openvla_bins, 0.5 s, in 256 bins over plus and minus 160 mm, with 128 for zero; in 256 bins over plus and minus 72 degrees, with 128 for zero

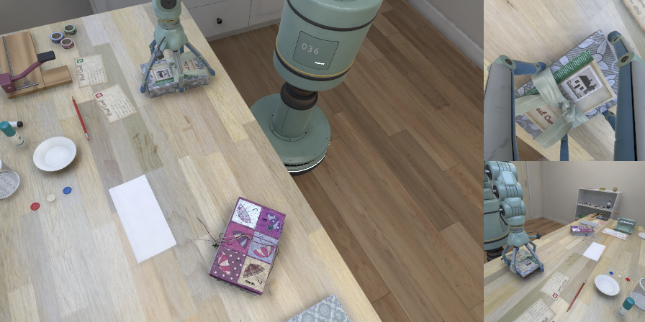R -216 -279 1078, -9 50 86, -39 -81 43, 112, tips 0 -63 191, 113 -37 184, 37 51 191, -36 50 192, -116 -38 183. Camera 1574, 8 -50 -86

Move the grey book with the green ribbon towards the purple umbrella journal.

130 129 92 126 124 129 134 128 129 127 122 130 131 127 127 128 128 128 127 132 129 130
